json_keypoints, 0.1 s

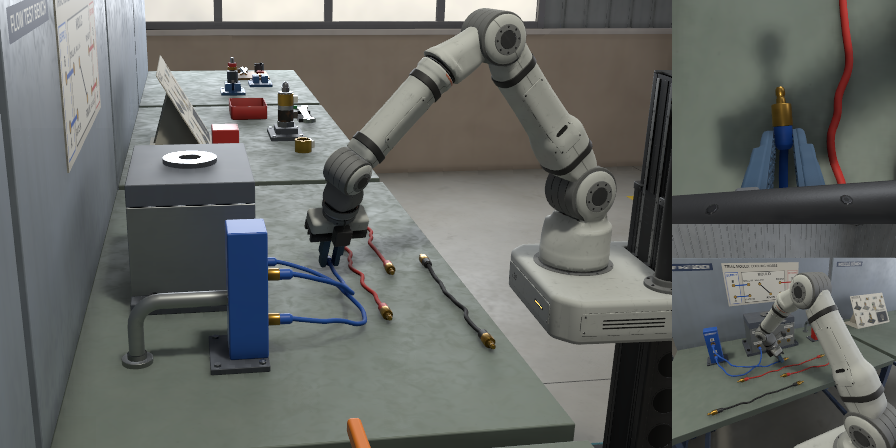R 592 72 25, 9 -41 -91, -98 -20 -1, 15. Camera 784 1684 630, -12 -94 -31, -99 12 1
{"arm": {"points": [581.4, 122.2, 133.9, 609.7, 76.0, 25.4, 575.0, 68.9, 25.2]}}

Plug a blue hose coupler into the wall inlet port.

{"arm": {"points": [583.7, 130.1, 159.5, 608.6, 84.5, 50.9, 589.5, 78.7, 50.8]}}
